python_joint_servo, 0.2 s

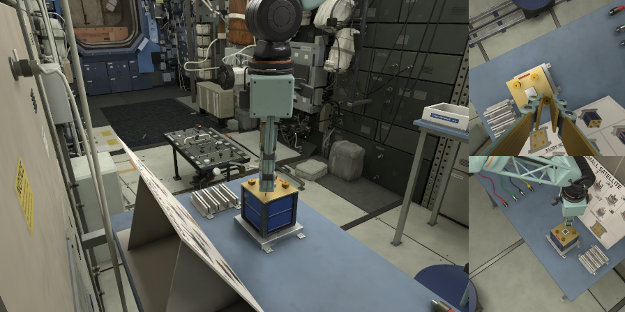R joints 16 47 82 0 50 -163, 895 -246 987, 0 0 -100, 54 84 0, 16. Torso joints 152. Camera 1262 250 1327, -45 -79 -42, -87 50 -1
arm.servo_j([0.277, 0.824, 1.435, -0.001, 0.880, -2.849])
arm.gripper.move(0.016)
torso.move(0.152)

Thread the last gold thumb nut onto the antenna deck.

arm.servo_j([0.276, 0.827, 1.437, -0.001, 0.875, -2.847])
arm.gripper.move(0.010)
